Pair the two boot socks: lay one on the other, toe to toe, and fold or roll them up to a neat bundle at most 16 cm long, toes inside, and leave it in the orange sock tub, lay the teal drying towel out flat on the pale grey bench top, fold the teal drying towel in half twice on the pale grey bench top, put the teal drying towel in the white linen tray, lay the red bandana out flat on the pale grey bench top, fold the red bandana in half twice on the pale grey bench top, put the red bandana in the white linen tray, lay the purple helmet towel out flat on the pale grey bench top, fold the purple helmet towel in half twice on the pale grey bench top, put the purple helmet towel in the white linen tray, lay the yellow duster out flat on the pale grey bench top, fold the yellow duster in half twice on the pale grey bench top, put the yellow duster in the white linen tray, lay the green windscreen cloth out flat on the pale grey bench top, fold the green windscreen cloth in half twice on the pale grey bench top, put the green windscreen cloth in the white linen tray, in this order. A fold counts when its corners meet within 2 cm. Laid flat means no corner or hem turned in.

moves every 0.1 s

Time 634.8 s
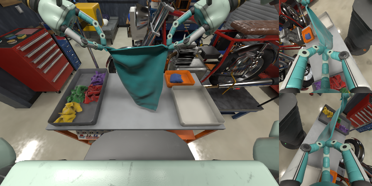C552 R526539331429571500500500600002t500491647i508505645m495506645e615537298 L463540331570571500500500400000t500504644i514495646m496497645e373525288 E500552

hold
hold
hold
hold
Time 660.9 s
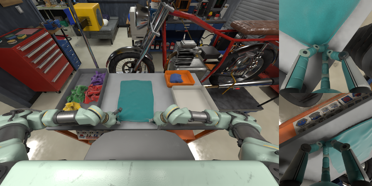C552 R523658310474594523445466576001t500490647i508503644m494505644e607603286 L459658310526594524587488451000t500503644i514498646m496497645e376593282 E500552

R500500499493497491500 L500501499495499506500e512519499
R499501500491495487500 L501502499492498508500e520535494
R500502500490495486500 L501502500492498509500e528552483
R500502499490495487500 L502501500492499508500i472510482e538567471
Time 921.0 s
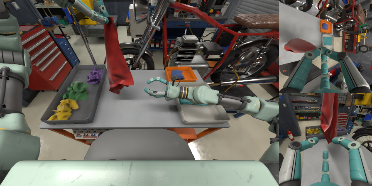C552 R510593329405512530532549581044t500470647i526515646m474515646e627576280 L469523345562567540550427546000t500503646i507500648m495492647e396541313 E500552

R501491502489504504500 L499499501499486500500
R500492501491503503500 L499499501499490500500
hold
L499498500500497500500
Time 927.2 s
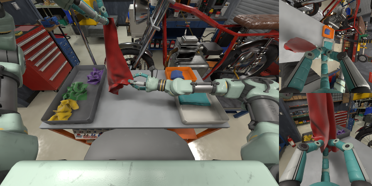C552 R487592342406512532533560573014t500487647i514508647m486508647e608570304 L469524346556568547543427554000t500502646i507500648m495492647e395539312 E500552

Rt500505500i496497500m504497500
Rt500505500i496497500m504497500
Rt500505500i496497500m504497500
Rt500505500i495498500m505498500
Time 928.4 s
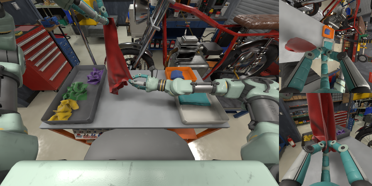C552 R487592342406512532533560573000t500494648i508506648m494506648e608570304 L469524346556568547543427554000t500502646i507500648m495492647e395539311 E500552

hold
hold
Rm528481476
R500499499501499499500
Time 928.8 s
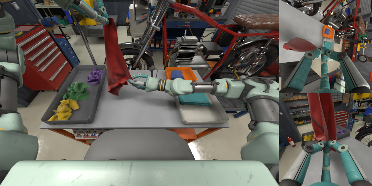C552 R487592342406512532533560573000t500494648i507506648m494507648e608570304 L469524346556568547543427554000t500502646i507500648m495492647e395539312 E500552

R501498499504498497500 L500499499499499500500
R502496500508497494500 L500499499499498500500
R504494500511495492500 L500499499499497500500
R506492500513494490500 L500499499499497500500
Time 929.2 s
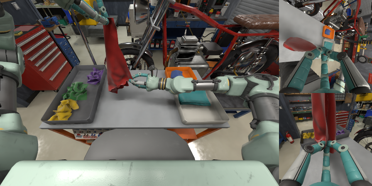C552 R488592342406515530534551579000t500494648i507506648m495507648e608567305 L469524346555568548542428555000t500502646i507500648m495492647e395539311 E500552

R507492500514493489500 L500500500499497500500e504503503
R508490500515493488500 L500501500499497499500
R509489500515493488500 L500501500499497499500
R510487500515493488500 L500502499499496500500
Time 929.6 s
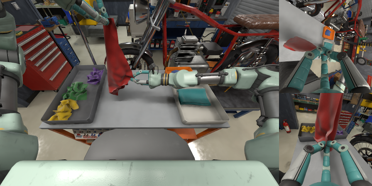C552 R490589342406523526533533589000t500494648i507506648m495507648e609557305 L469524347554569549539428558000t500502646i507500648m495492647e395539312 E500552

R510485501515493488500 L499502499499496500500
R511484501515493488500 L499502499499496500500
R512484501515493488500 L498503500499497500500
R514484501515493488500 L499503500498497500500
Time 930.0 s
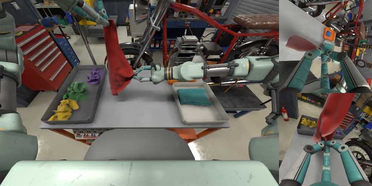C552 R494585343408531523528513595000t500494648i507506648m496507648e610546304 L469526347552569550537429560000t500502646i507500648m495492647e395538311 E500552

R514483502515493488500 L499504500498497500500
R514482502515493488500 L499504500499496500500
R514481501515493488500 L498504500499496500500
R514480500515493488500 L497504500499496500500
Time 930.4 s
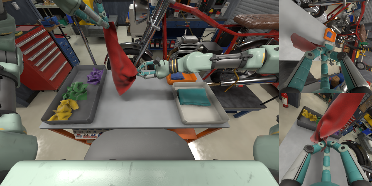C552 R499580344411540522521494598000t500494648i507506648m496507648e612537302 L468527348550570551534430563000t500502646i507500648m495492647e394539311 E500552

R515479500515493488500 L497504499499497499500
R515479501515493488500e504478490 L497505499499497499500
R516479501515493489500 L498506500499497500500
R516479500515494488500 L498506500498496500500
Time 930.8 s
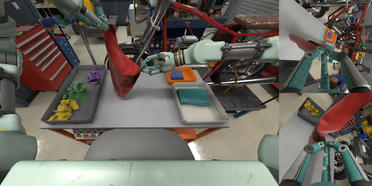C552 R504574345414547522513477597000t500494648i507506648m496507648e613529298 L467529348549571552532431565000t500502646i507500648m495492647e393540311 E500552

R517478500514495488500 L498506501498495500500
R517476500513498486500 L498507500497493499500
R518475501511502485500 L498509500496492498500
R519472502510505484500i472481477 L497512499495490497500
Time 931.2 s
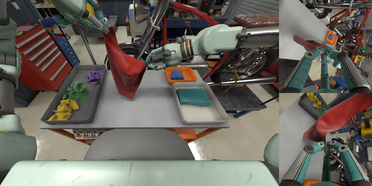C552 R510567346423556528505460592000t500494648i507506648m496508647e614519293 L466532349545572553526433570000t500502646i507500648m495493647e392540310 E500552

R521470503509506483500 L497515500495489497500
R522467504509507483500 L496517500495489497500
R524465505509507483500e492464478 L497519501495489497500
R524464506509507483500e494472481 L497521501494489497500
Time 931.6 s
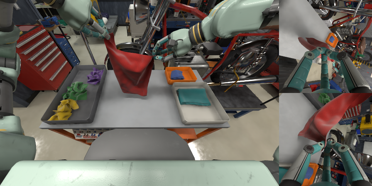C552 R518557348437566540503451587000t500494649i506506648m497508647e611504285 L465538350541574554514437576000t500502646i507500648m495493647e390541309 E500552

R524465506508507484500e496480485 L497522501494489497500
R522468506507506486500e495483488 L497520500495491497500
R518474505506505489500e495485490 L498515500496493498500
R512481503504503492500e495489494 L498510499498495498500
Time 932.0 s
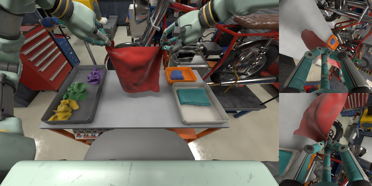C552 R525548350450571549501444583000t500494649i506506648m498508647e610498279 L464545350538576553505441580000t500502646i507500648m495493647e389544308 E500552

hold
R502495499501501498500
hold
hold
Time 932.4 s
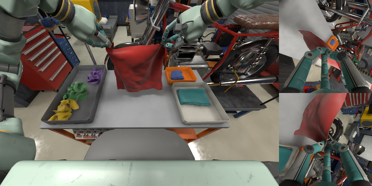C552 R527546351453572550500443582000t500494649i506506648m498508647e610496278 L464546350538575554503441581000t500502646i507500648m495493647e388545308 E500552

hold
hold
hold
hold
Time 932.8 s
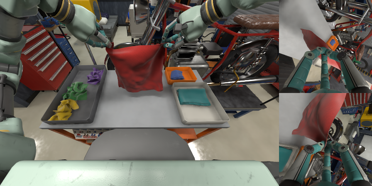C552 R526546351453572550500443582000t500494649i506506648m498508647e610496278 L464546350538575554503441581000t500502646i507500648m495493647e388545308 E500552

hold
hold
hold
hold
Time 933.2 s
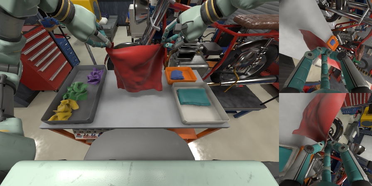C552 R526546351452572550500443582000t500494649i506506648m498508647e610496278 L464546350538575554503441581000t500502646i507500648m495493647e388545308 E500552

hold
hold
hold
hold
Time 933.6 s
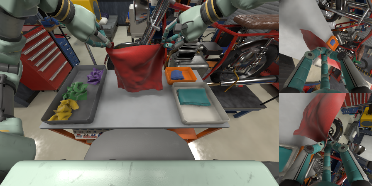C552 R526546351452572550500443582000t500494649i506506648m498508647e610496278 L464546350538575554503441581000t500502646i507500648m495493647e388545308 E500552

hold
hold
hold
hold
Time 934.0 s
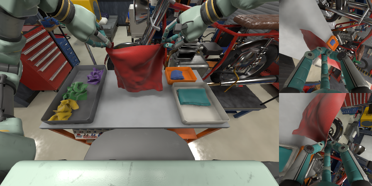C552 R526546351452572550500443582000t500494649i506506648m498508647e610496278 L464546350538575554503441581000t500502646i507500648m495493647e388545308 E500552

hold
hold
hold
L500498499498497498500
L500498498496493496500
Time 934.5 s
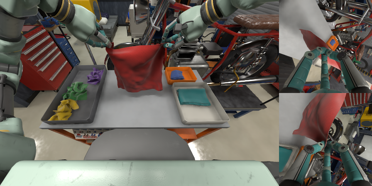C552 R526546351452572550500443582000t500494649i506506648m498508647e610496278 L464546350538576554502441581000t500502646i507500648m495493647e388545308 E500552

L500498498494488493500
L500499498493485491500
L500499498492483489500
L499499498492482488500
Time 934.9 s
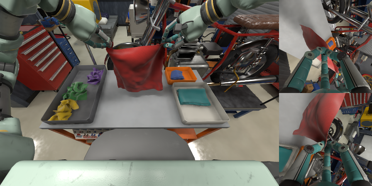C552 R526546351452572550500443582000t500494649i506506648m498508647e610496278 L464546350536576553485448584000t500502646i507500648m494493647e388543307 E500552

L499498498491482488500e499497499
L499499498491482489500
L499498498491482489500
L500498499491482489500
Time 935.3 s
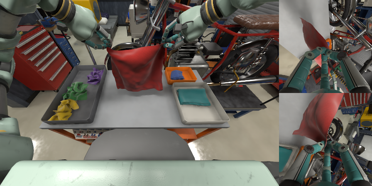C552 R526546351452572551500443582000t500494649i506506648m498508647e610496278 L464546350536577553465458584000t500502646i507500648m494493647e387541306 E500552

L500498499492482488500
L500499499492482488500
L499499498492482488500
L499499498491482488500
